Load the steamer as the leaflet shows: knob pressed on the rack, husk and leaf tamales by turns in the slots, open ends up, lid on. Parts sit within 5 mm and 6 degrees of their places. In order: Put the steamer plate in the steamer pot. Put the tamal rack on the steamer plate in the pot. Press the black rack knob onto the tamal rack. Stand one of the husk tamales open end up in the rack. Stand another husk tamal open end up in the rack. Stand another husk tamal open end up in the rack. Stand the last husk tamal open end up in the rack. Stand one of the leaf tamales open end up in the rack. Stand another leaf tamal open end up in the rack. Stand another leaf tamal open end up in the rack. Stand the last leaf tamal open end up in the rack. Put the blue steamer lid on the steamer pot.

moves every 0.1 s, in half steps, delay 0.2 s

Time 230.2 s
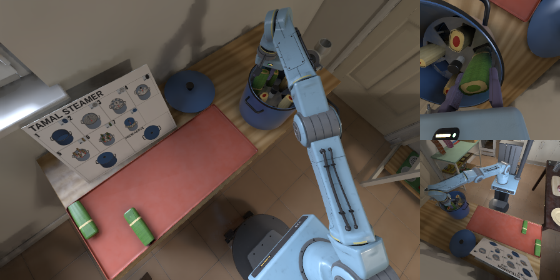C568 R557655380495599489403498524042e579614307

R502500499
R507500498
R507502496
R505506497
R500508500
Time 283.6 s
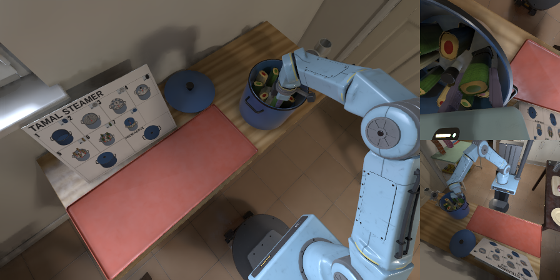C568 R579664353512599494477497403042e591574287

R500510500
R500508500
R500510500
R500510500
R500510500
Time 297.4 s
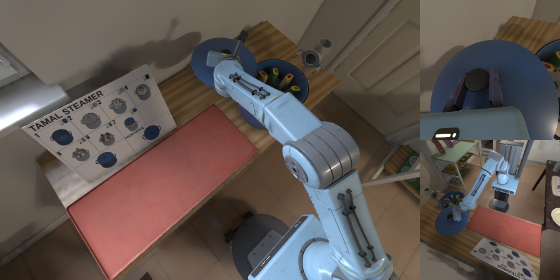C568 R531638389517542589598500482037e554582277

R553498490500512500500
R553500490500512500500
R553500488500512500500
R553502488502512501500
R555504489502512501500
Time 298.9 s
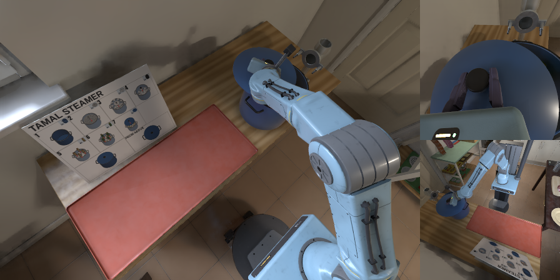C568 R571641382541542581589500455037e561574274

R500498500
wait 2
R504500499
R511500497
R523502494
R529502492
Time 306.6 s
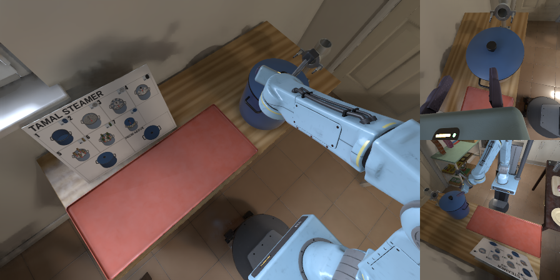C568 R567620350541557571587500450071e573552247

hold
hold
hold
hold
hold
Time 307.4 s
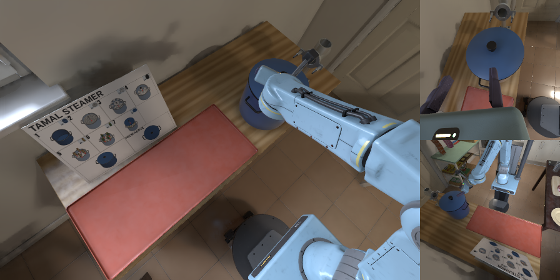C568 R567620349541557571587500450071e573552247

done
